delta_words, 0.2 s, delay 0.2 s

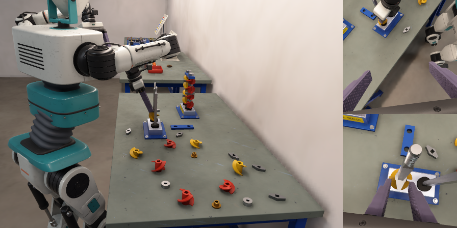R -85 517 1379, 42 91 7, 16 0 -99, 38. L -366 280 1526, 33 91 -26, -62 0 -78, 128. Base. Camera 629, 2 37 93, 100 -5 0

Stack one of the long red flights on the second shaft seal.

R left 35 up 13 near 51 ccw 15 open 34 L right 0 B500500500
